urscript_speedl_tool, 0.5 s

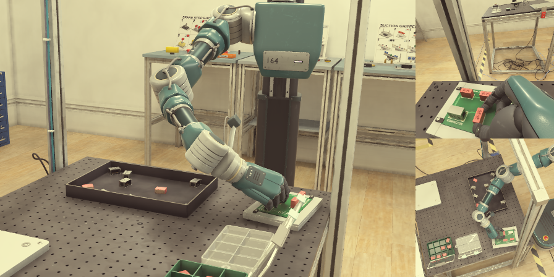R 171 429 1104, 35 72 60, 87 -1 -49, 11, tips 16 28 124, 15 63 125, 7 45 63, -10 43 56, -22 42 51. Base. Camera 1205, 1 26 97, 100 -3 0

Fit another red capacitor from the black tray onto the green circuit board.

speedl(in_tool([0.000, 0.000, 0.000, 0.00, 0.00, 0.00]), a=5)
rq_move(212)
set_thumb([-0.004, -0.051, 0.015])
set_index([-0.007, 0.049, 0.017])
set_middle([0.000, 0.000, 0.000])
set_ring([0.000, 0.000, 0.000])
set_little([0.000, 0.000, 0.000])
set_base([0.000, 0.000, 0.000])
